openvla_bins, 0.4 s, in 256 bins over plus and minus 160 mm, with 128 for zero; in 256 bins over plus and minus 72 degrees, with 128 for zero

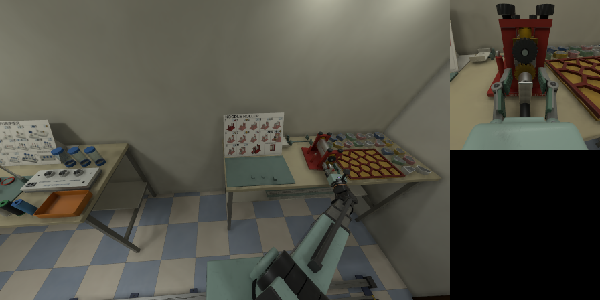R 654 97 939, 13 -69 71, 99 6 -12, 50. Base. Camera 791, 0 -72 -69

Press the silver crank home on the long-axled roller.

126 135 122 128 126 130 111 128 128 128
